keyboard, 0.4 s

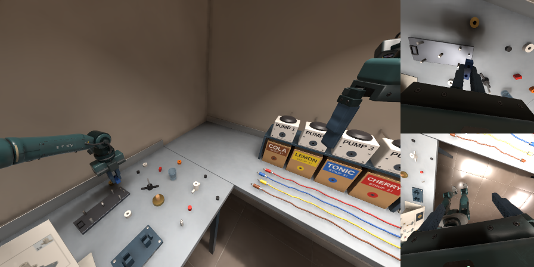R 282 124 183, 0 100 0, 99 0 -14, 110. L -382 480 421, 0 100 -1, 58 1 82, 15. Base. Head 8 30. Camera 585, 0 50 86, 100 0 0

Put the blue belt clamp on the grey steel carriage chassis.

L> a4 f34 w1 q4 x7
